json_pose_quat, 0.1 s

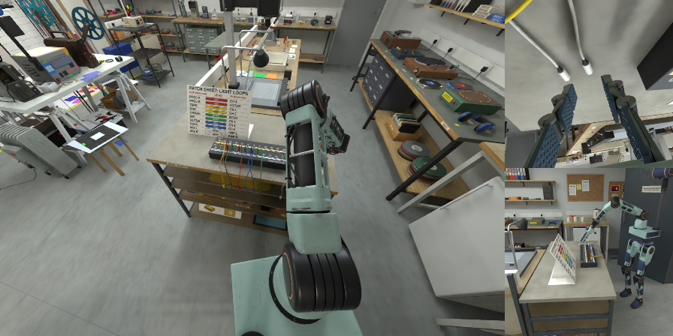R 631 -301 922, 65 2 -76, -3 100 0, 40. Base. Camera -4 123 1588, 64 -10 -76, -16 -99 0
{"arm": {"position": [0.631, -0.301, 0.922], "rotation": [0.344, -0.013, 0.939, 0.004], "gripper": 0.040}, "base": [0.000, 0.000, 0.000]}

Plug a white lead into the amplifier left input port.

{"arm": {"position": [0.635, -0.300, 0.915], "rotation": [0.344, -0.017, 0.939, 0.006], "gripper": 0.027}}
